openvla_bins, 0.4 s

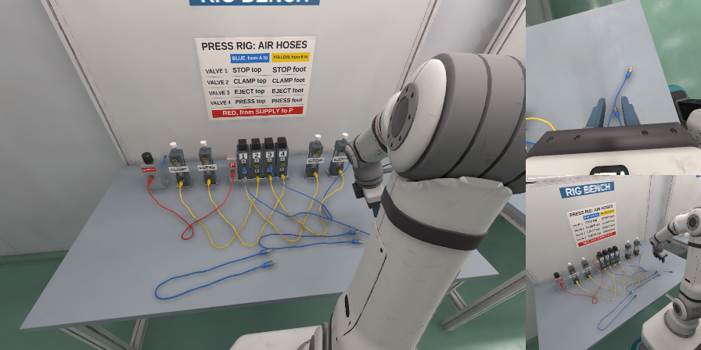R 341 102 662, 42 71 56, -7 64 -76, 28. Base. Head -6 40. Camera 1431, 0 -77 -64

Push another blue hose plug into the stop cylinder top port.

160 163 133 128 169 164 66 128 128 128 128 128
